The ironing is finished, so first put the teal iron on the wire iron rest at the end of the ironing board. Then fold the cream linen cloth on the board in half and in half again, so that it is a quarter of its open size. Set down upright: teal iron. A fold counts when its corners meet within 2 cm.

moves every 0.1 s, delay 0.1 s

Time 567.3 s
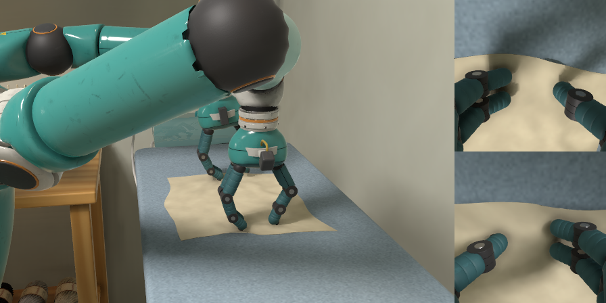C517 R510585448500600500402500483037t500471645i512525646m488525646e502510376 L500583503516599502597484517037t500529646i512476646m488475646e416527506

R483504516t500500501i500506502 L484507517500500506500i500490502m500492502
R483505516i500507502m500507502 L484507517499500506500i500489502m500491502
R484505516 L484507518499500506500
R484505515500500500500i500507502m500508502 L485508517499501506500
R486505513i500507501 L487508515499501505500i500491502
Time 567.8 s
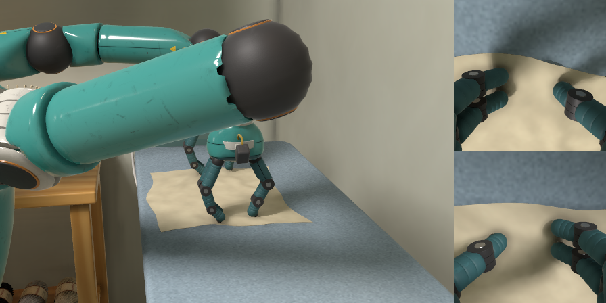C517 R501585456500600500401500483038t500470646i512526647m488526646e508518382 L491584511505600501598495518040t500529646i512472646m488472646e414527510

R491505509t500501499 L492507510500500503500i500491502
Ri500508501m500508501
Li500492502
hold
Rt500504500i500499501m500500501 L498507503t500495499i500500501m500501501
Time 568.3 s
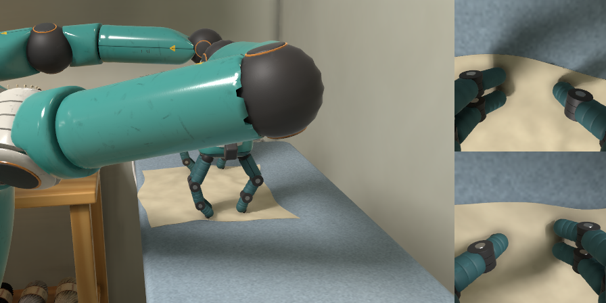C517 R498585459500600500402500483039t500472645i512529646m488528646e511523386 L488584514500600500598500518041t500529646i512471647m488471647e413527512

Rt500511501i500489501m500490501 Lt500488500i500511501m500511501
Rt500511500i500489500m500489500 Li500512500m500512500
Rt500501500i500499500m500499500 Lt500499500i500502500m500502500
Rt500507497i500493498m500493498 Lt500493498i500508498m500508498
R503505501t500512495i500489497m500489497 L503507503t500487495i500512496m500512496
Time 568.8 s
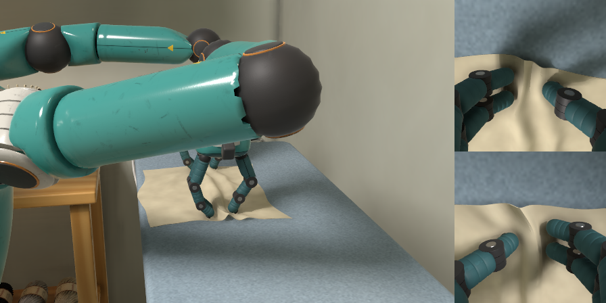C517 R497585459499600500402499483024t500481645i512522647m488522647e511523386 L487584514500600500598500517025t500520646i512478647m488478647e413527512

Rt500516494i500485496m500485496 Lt500484494i500515496m500515496
hold
Rt500506498i500493498m500492498 Lt500494498i500507499m500507499
Rt500504499i500495499m500495499 Lt500495499i500506499m500506499
hold
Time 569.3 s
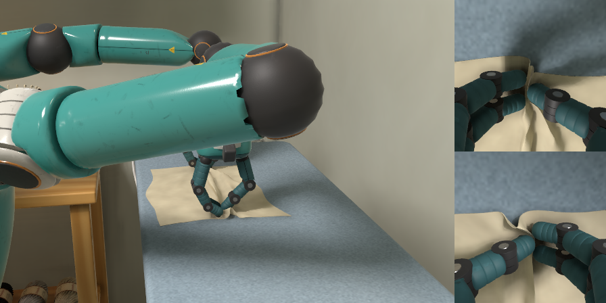C517 R497586460500600500401500483000t500495640i512509643m488509643e511523386 L487585515500600500598500517000t500506641i512489643m488489643e413527513

Rt500504499i500496499m500495499 Lt500494498i500507499m500506499
Rt500505499i500495499
R501500500 L501502501t500493497i500508498m500507498
R501493500m500494499 L501494501500500499500
R501484500t500506498i500494498m500493498 L501485500t500492497i500508498m500507498
R500480500m500493498 L500480500500500499500
R499483500t500507497i500494498m500493497 L499483499i500507498m500507498
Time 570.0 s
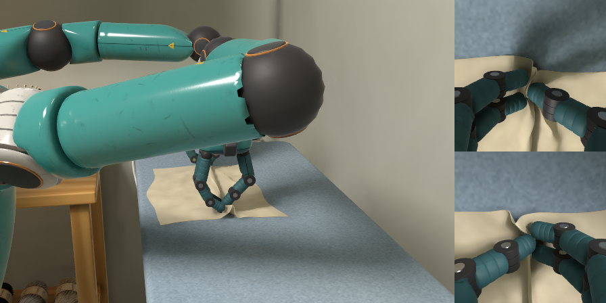C517 R498583460500600500401500483000t500496641i512508644m488508644e511522386 L488581515501600500598499517000t500506642i512491644m488491644e413525513

R500491500m500492497 L500490500t500491496i500508497m500508497
Ri500493498
Rt500507497 Lt500490496
Lm500508497
Rt500508496m500492497 Li500508497
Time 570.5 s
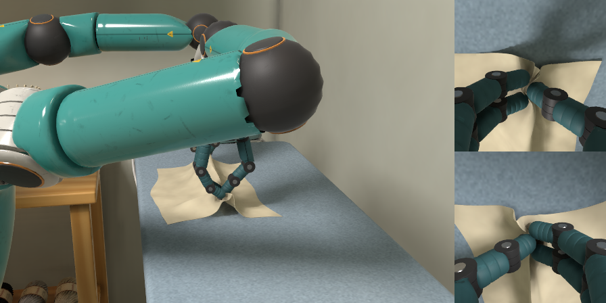C517 R498578460500600500401500483000t500496642i512507644m488508645e511521386 L488577515501600500598499517000t500506643i512492645m488491645e412523512

Ri500493497 Lt500490495i500509497m500509497
hold
hold
Lt500489495
Li500509496
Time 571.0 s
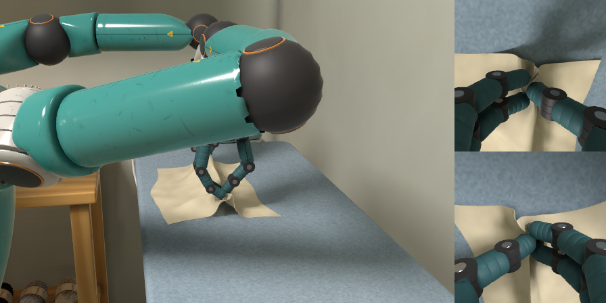C517 R497578460500600500401500483000t500496642i512507644m488508645e511522386 L488577515501600500598499517000t500506643i512492645m488493645e412523512

R501499501 L501499501500500499500
R507493505 L507494505501500496500i500510496m500509496
R515486510 L514487510503500492500
R522481513e506506513 L520480513504500487500
R526478515 L522477515504500485500
R526475516 L523475516504500484500
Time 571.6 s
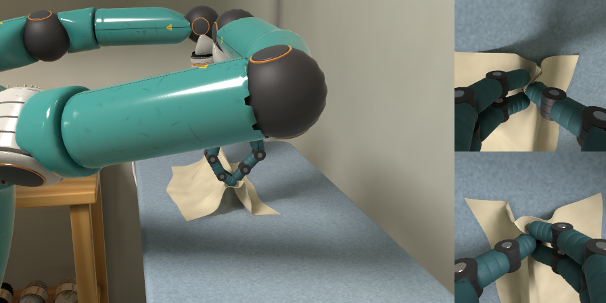C517 R503573463500600500401500483000t500496642i512507644m488508645e513524389 L493571518513599504598487517000t500505644i512492645m488493645e412520513

R526474516 L523475516505500483500
R522470513 L520471514505500485500
R515469510e502494518 L513469510504500489500
R499478504e499488508 L499478505501500497500
R484491500e498490499 L485491500498500505500
